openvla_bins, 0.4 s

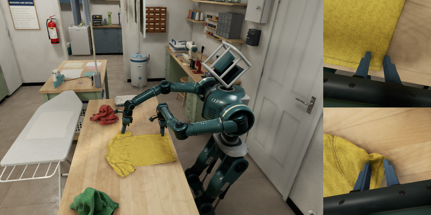R -280 167 1610, -28 88 39, -17 -45 88, 28. L 4 186 1593, -2 89 45, -18 -45 88, 28. Base. Camera 1790, 2 -89 -46

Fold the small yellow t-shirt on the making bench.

127 131 129 128 128 128 64 128 130 129 128 128 128 65 128 128 128
